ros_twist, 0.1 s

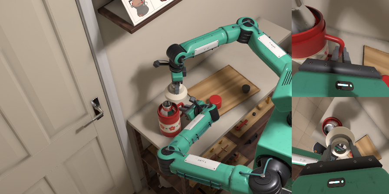R 629 -109 290, 5 5 -100, 57 -82 -1, 58. L 623 -144 91, 86 -19 -47, -21 -98 0, 12. Base. Camera -11 914 1619, 42 -51 -75, -85 -52 -12

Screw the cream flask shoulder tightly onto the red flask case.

right_twist: {linear: {x: 0.043, y: 0.134, z: -0.135}, angular: {x: 0.03, y: -0.04, z: 0.17}}
right_gripper: {position: 0.050}
left_twist: {linear: {x: 0.002, y: 0.006, z: -0.001}, angular: {x: 0.00, y: 0.00, z: 0.00}}
left_gripper: {position: 0.007}
cmd_vel: {linear: {x: 0.000, y: 0.000}, angular: {z: 0.00}}
